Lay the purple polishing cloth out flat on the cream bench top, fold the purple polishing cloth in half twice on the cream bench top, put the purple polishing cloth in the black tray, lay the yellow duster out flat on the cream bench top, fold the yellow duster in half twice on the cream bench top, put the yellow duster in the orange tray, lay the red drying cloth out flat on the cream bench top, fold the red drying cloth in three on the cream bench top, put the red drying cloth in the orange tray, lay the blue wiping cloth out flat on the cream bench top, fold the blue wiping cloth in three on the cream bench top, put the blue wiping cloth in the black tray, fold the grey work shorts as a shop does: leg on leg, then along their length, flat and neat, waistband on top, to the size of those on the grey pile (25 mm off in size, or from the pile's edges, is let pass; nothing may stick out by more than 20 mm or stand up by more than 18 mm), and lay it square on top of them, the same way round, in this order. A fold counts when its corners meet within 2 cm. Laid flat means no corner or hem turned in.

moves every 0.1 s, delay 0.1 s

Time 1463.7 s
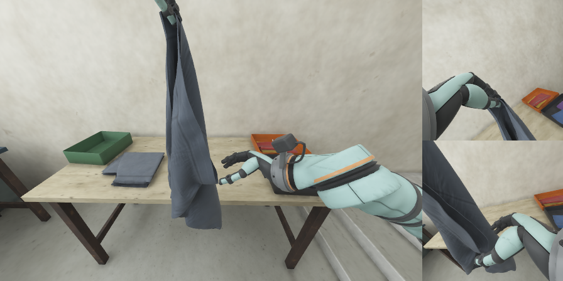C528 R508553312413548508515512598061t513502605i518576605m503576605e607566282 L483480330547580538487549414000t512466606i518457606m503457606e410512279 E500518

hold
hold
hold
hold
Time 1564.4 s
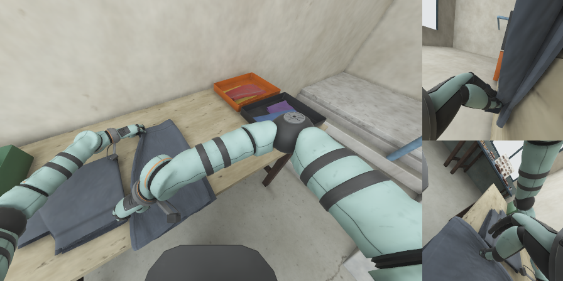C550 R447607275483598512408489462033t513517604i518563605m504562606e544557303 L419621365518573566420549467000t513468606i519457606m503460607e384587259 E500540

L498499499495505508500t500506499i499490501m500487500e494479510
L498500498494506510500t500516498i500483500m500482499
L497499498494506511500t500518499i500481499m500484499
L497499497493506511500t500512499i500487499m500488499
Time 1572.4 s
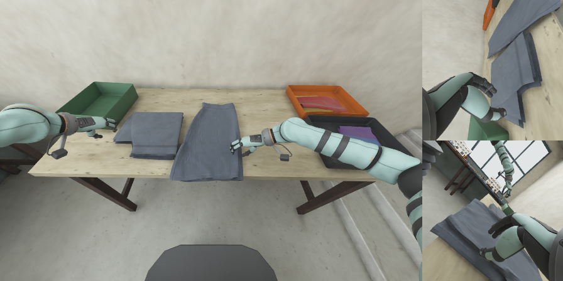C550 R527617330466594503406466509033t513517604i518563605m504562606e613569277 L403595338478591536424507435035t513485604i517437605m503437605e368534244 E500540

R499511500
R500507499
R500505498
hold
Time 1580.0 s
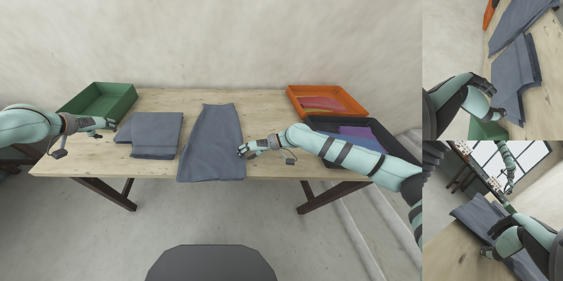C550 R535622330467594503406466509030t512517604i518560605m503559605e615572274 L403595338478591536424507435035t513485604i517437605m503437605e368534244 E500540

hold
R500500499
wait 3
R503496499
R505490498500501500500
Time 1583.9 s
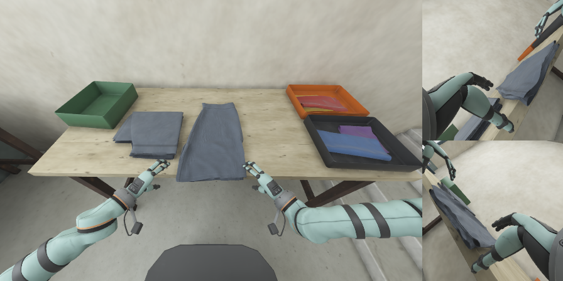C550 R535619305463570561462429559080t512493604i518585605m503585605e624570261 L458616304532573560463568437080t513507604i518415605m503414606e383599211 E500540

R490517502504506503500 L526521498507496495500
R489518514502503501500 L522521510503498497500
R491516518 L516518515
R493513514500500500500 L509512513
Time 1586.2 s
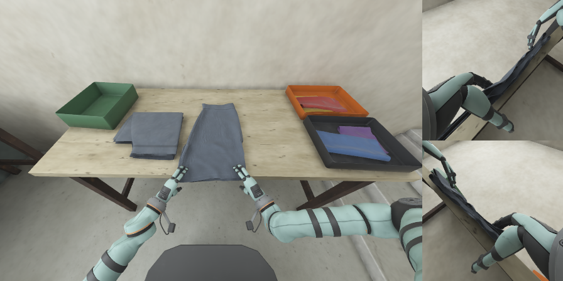C550 R528632311466565568471424558080t512493604i518585605m503585605e614586265 L471632309533564570471577443080t513507604i518415605m503414606e412618204 E500540

R500505499 L499505499
hold
Lm500501500
hold
Rm501499500
Ri499499500 Lm501501500
R499503500
Rm500499500
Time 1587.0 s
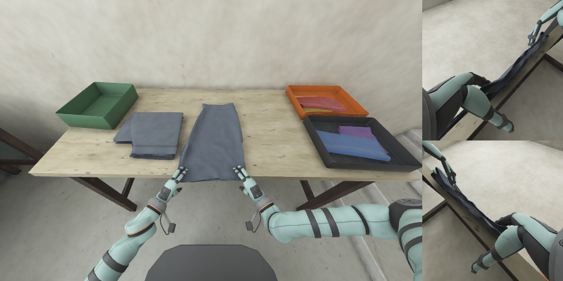C550 R528634311466565568471424558080t512493604i518586605m504586605e614587265 L471633309533564569472577443080t513507604i518415605m503414605e412618203 E500540

Rm500498500
Ri500498501
hold
hold
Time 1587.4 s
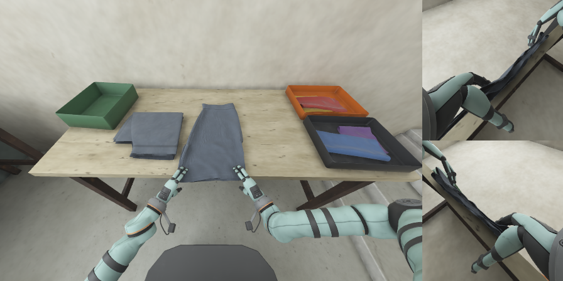C550 R527634311466565568471424558080t512493604i517586605m504586605e614588265 L471633309533564569472577443080t513507604i518415605m504414605e412618203 E500540

Lm499501499
Ri501498500
L500503500
Lm500501500
Lm500501501
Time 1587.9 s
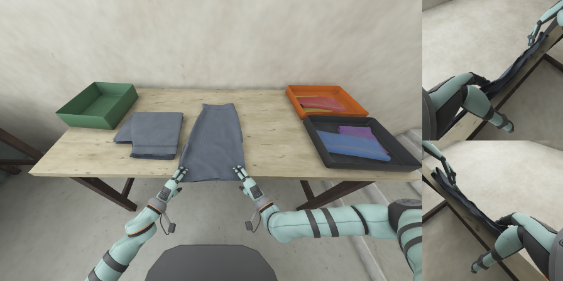C550 R527634311466565568471424558080t512493604i518586605m504586605e614588265 L471633309533564569472577443080t513507604i518414605m503414605e413619203 E500540

L500502499
Rm500498501
Ri500497501
hold
Li500501500
R500503497 L500503499
R500503494
R500502493 L500502498m500502500
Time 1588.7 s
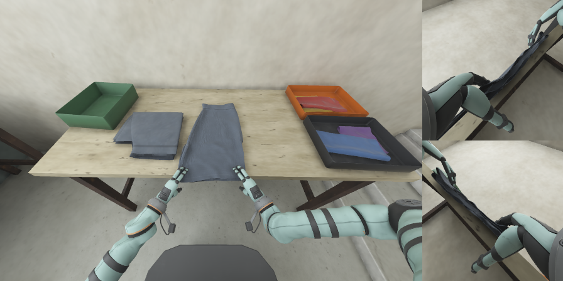C550 R527634311466564568471424558080t512493604i518586605m504586606e614588264 L471633309533564569472577443080t513507604i518414605m503414605e413619203 E500540

R500502493m500497500 Li501502501
R500503492i500497501 L500503498
R500503493
R500502495m500496500 Lm501502501
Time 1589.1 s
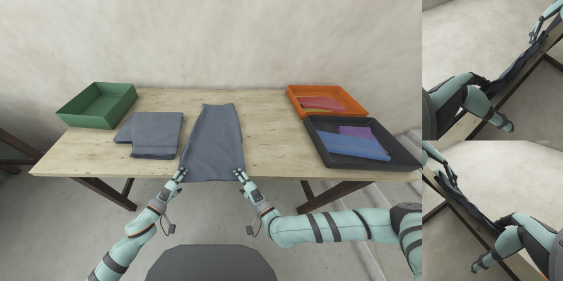C550 R527634308466565568471424558080t512493604i518586605m503586605e614588263 L471633309533564569472577443080t513507604i518414605m503414605e413618203 E500540

L500502499499500500500i500503500
hold
hold
R500501499 L500502500
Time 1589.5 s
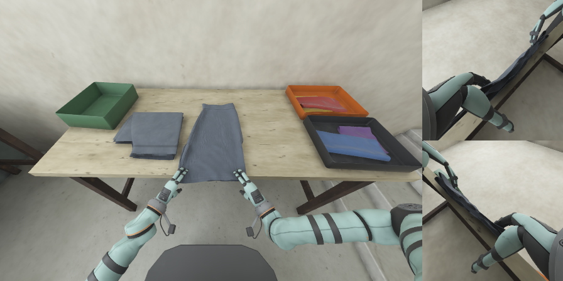C550 R528634307466565568471424558080t512493604i518585605m503585605e614589262 L471633309533564569472577442080t513507604i518415605m504414606e413618203 E500540

R500496500 L500496500i500502501m500503500
R499491502m500497500 L500491500
R499493501i500499500m500499500 L500493500i500500501m500501500
R500498500i500502500m500502500 Li500499500m500499500
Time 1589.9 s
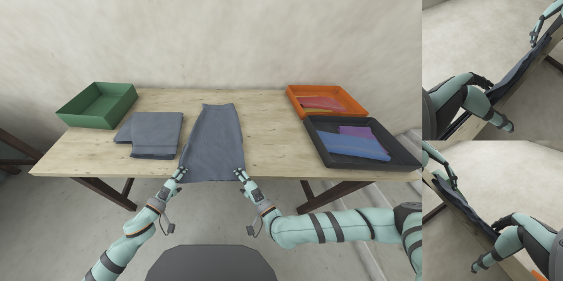C550 R527631308466565568471424558077t512493604i518583606m503583605e615587263 L471630309533565569472576442078t513507604i518416606m504417606e411618204 E500540

Lm500498500
Rm500502500
Rt500503500i500498500m500497500 Lt500497500i500501500m500502500
R499501499t500509500i500492500m500491500 L501500498t500492500i500507500m500508500
R498500499t500512500i500489500m500488500 L503499497t500488500i500511500m500511500
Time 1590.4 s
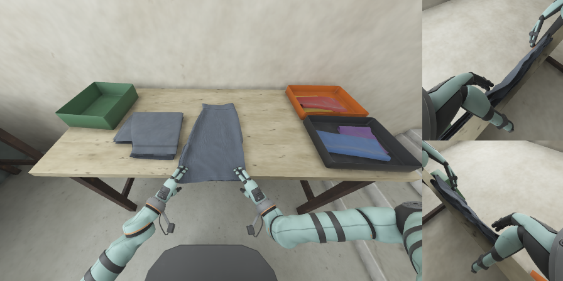C550 R527630308466565568471424558077t512494605i518584606m503584605e615587263 L471630309533565569472576442077t513506605i518416606m504416606e410618204 E500540

R497499499500501500500t500511500i500490500m500488500 L504499497501499500500t500489500i500510500m500511500
R497499499t500509500i500491500m500495500 L504499498t500490500i500509500m500510500
R497499499t500504500i500497500m500495500 L503498498t500496500i500503500m499505500
R498499500t500504500i500497500 L503499498t500496500i500503500m499503500
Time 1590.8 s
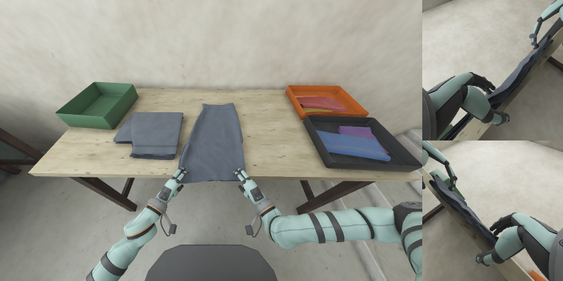C550 R526629308467565568471424558051t513507605i518571606m503571605e615587263 L473629308532564570472577442051t513493605i518428606m504429606e412618203 E500540

R499500502t500502500i500500499m500498500 L502500500t500499500i500500499
R500500504t500507499i500496499m500498499 L501499503t500492499i500504499m500504499
R500500504t500500499i500499500m500499500 L500500505t500499500i500502500m500501500
R500500504t500499500 L500500505
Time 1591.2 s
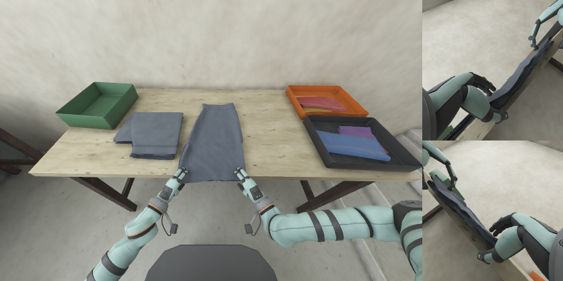C550 R526628309467565569471424558044t513512605i518568605m503568605e614587264 L474628309532564570472577442044t513488605i518431605m503433605e412618204 E500540

hold
hold
hold
R499499499t500506500i500495500m500494500 L499500499t500495500i500506500m500506500
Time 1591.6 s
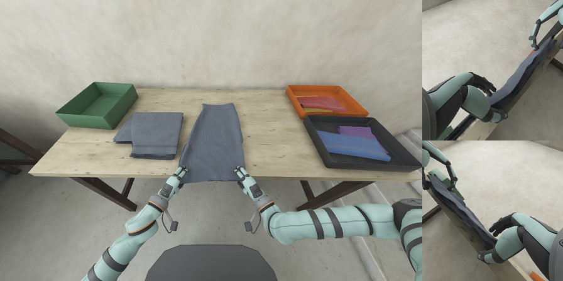C550 R526628310467565568471424558044t512511604i518568606m503567605e614586264 L474627310532564570472577442043t513489605i518432606m503433606e411619206 E500540

R499497499t500511500i500489500m500489500 L499499498t500489500i500511500m500512500
R500497498t500512500i500488500m500488500 L500498497500501500500t500489500i500512500m500513500
R500497497t500511500i500487500m500487500 L500497496t500489500i500513500m500512500
R500497497t500510500i500493500m500494500 L500497497t500492500i500507500m500507500
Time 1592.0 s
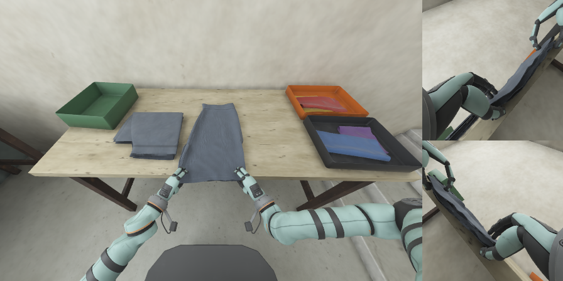C550 R526626310467565569471424558026t512520605i518559606m503558606e615586264 L474626309533564569472577442025t513480605i518442606m503443606e410618206 E500540

R500498497501500500500t500503500i500494500m500495500 L500498497t500496499i500505499m500504499
R499499495t500504500 L500499496i500503499
R499499495t501506498i500493498m500496499 L500499495t501493497i500507498m501504498
R500500497t501514495i499489496m500494497 Lt501486496i499510497m501506498
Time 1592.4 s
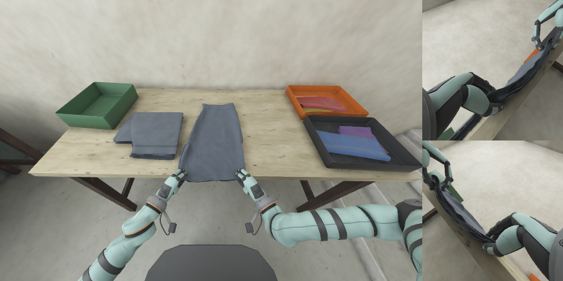C550 R526625308467564569471423558010t513527605i518550606m503550606e615586264 L474624308533564569472577442011t513473604i518450605m503450605e409618205 E500540

Rt501513495i499490496m500494497 Lt501483494i499512496m500507498
Rt501508498i500494498m500496499 Li499509496m500505498
Rt501506498 Lm500505498
Rt501504499i500495499m500498500 Lt501489496i499508497m500504498
Rt500503499i499496499 Lt501492498i500507498m500503499
Rt500505499i499495499m500497499 Lt501490497i500508497m500504499
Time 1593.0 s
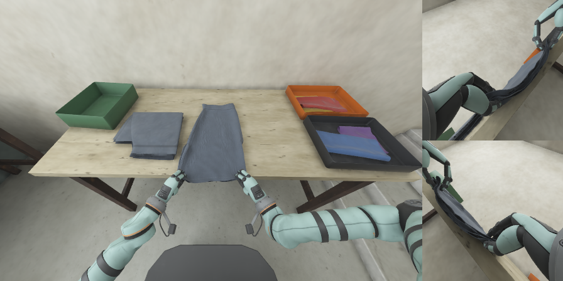C550 R526624308467564569471423557003t513531604i518546605m503547605e616586263 L474624307533564569472577442002t513468603i517454605m503453605e409617205 E500540

Rt501512496i499491497m501495498 Lt502486495i500511496m501506498
Rt502517494i499488495m501493497 Lt501485494i499512495
Rt502517493i499487494 Lm500506497
Rt502517493 Lt501484494m500506497
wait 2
R500496502498497499500 L500496502498500500500i500512495m500507497
R500489506495494500500 L500489506497499501500
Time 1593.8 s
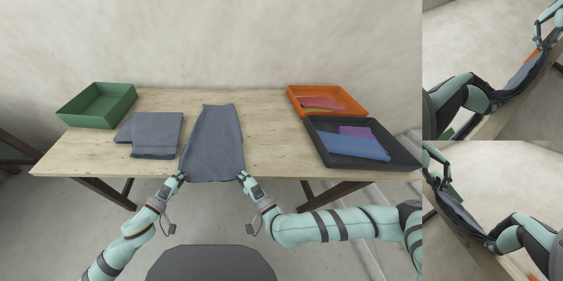C550 R526624308467564569471423557001t512532604i516546605m504546605e616586263 L474624307533564569472577442001t513468604i517454605m504454605e409617205 E500540

R501482511493491500500m500494497 L500481511495498502500
R501477514491489500500 L500475513493498503500
R501475516490488500500 L500474514493498504500t501483493i498513495
R501475516490488500500 L500474514493498503500
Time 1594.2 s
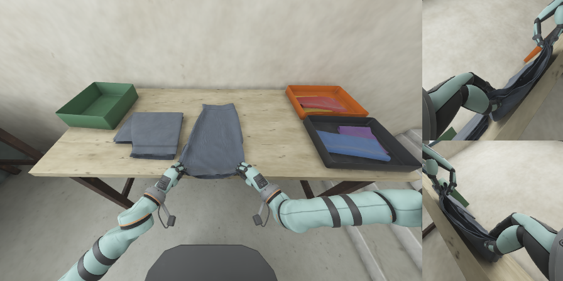C550 R526617312459571557464430561000t512532604i516546605m504545605e619571269 L474616312530570565471571436001t514468604i518455605m503455605e402616217 E500540

R501475516490489499500 L500474515493498503500e496495545
R501473517491491499500 L501474516492498504500
R500473518491491498500 L500475517492498504500m501506497
R500474517490491498500 L500475517492499503500
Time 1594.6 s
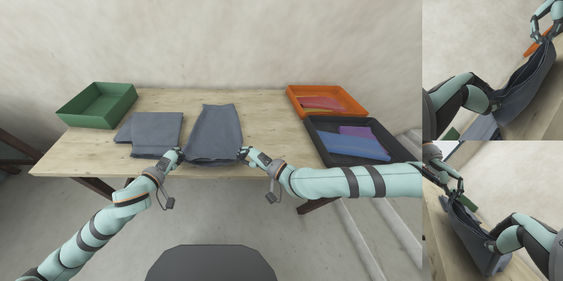C550 R526605319452578539453439564000t512532604i516546605m504545605e621552271 L474604319524579557470562427000t513468604i516455605m503455605e401614237 E500540

R499474517490492497500e492459507 L500475517491498503500
R498475518490493496500e485453512 L500475517490498504500
R498475518489494494500 L500475517489498505500
R500476518489496493500 L500476517489498505500
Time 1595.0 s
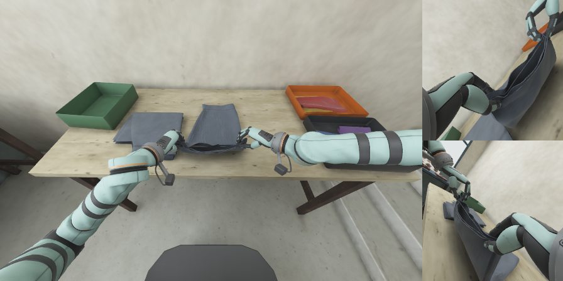C550 R525594327451585520442452566000t512532604i516545605m504545605e618535274 L474593327519587546469549419000t513468604i516455605m503455605e405610257 E500540

R501478515492497494500 L500480514491498504500
R501484510494497496500 L499486510493499503500
R501492505497499497500 L499492504
R500498501
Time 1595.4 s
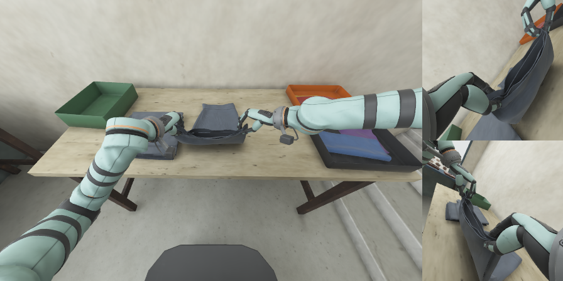C550 R525585333458590505435466568000t512532604i516545605m504545605e610519276 L474585332513594533468535412000t513468604i516455605m503455605e411602273 E500540

hold
hold
B499500501
B492499501
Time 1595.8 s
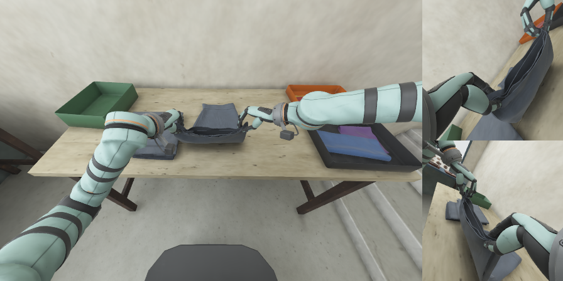C550 R525584333459591505435467568000t512532604i516545605m504545605e609517277 L473584333512594533468535412000t513468604i516455605m503455605e411601274 E500540

B478496500
B464494500
B453493500
L501498495 B447492500
